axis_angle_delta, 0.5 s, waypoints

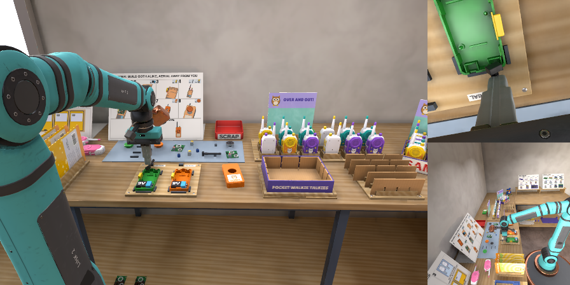R 347 375 43, 0 -1 -100, -83 56 0, 0. Base. Camera 97 -479 523, 47 77 -43, 85 -53 -2

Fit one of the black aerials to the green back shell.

position: 0.7 0.1 0.5; rotation: 0.33 0.94 -0.08 9.8; gripper: 1.4
base: 0.0 0.0 0.0
